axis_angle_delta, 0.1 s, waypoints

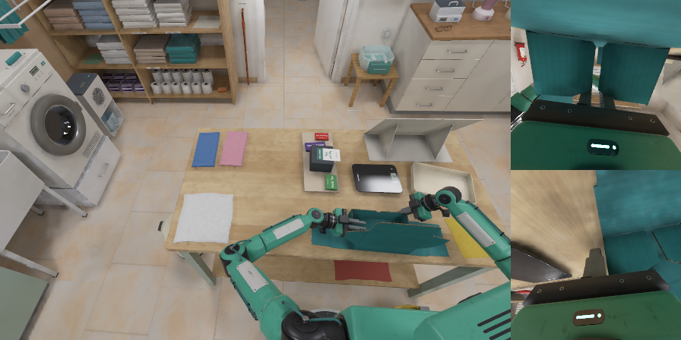R 598 -233 913, 4 52 -85, -100 7 0, 0. L 514 -45 954, -6 -99 -14, 100 -7 7, 14. Base. Camera 53 326 1988, 58 8 -81, 7 -100 -5

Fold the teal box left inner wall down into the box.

right position: -0.9 -0.3 -0.2; rotation: 0.01 0.03 -1.00 2.6
left position: -0.2 0.2 -0.6; rotation: -0.12 0.17 -0.98 2.5; gripper: 1.7
base: 0.0 0.0 0.0
